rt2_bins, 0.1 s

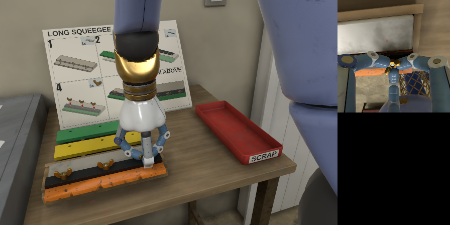R 432 -20 50, 0 0 -100, -78 -62 0, 9, tips 0 -15 132, 9 8 131, -9 5 131. Base. Camera 57 170 381, 74 -49 -46, -57 -82 -2

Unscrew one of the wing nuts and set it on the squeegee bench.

0 128 128 127 128 128 172 255 128 129 128 127 127 127 129 127 127 128 128 128
